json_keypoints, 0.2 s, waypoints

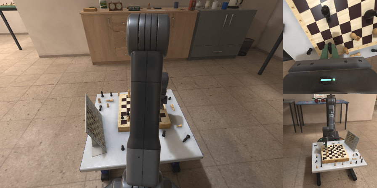R 511 -94 483, 0 0 -100, 99 -16 0, 11. Base. Camera -82 0 1075, 79 1 -61, 1 -100 0
{"arm": {"points": [510.8, -94.0, 602.8, 495.5, -91.6, 482.8, 526.1, -96.5, 482.8]}, "base": [0.0, 0.0, 0.000]}

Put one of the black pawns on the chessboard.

{"arm": {"points": [510.5, -93.1, 594.0, 488.2, -89.4, 474.1, 532.5, -96.9, 474.0]}, "base": [-0.1, -0.1, 0.000]}
